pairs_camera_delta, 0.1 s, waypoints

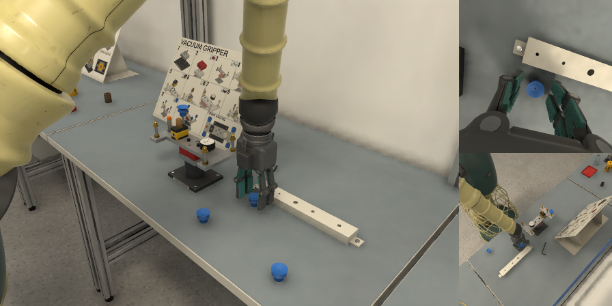R 62 100 940, 0 88 48, 71 34 -62, 54. Camera 576, -1 -87 -48

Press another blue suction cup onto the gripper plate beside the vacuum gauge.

position x=+0 y=+5 z=+3 rotation rx=+0.2 ry=+0.1 rz=-0.1
